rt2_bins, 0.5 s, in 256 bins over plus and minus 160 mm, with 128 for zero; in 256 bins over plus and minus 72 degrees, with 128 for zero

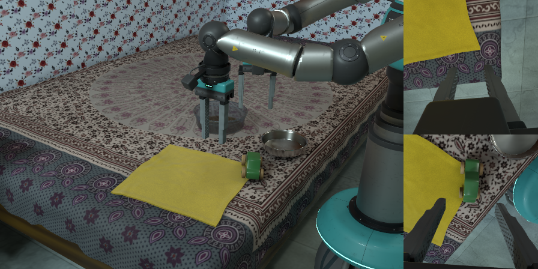R 356 -157 216, 0 0 -100, -96 27 0, 70. L 521 50 233, 0 0 -100, -69 73 0, 36. Camera 723 960 689, -17 -88 -44, -98 19 0

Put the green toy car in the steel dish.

0 128 128 95 128 128 128 32 128 128 95 128 128 128 139
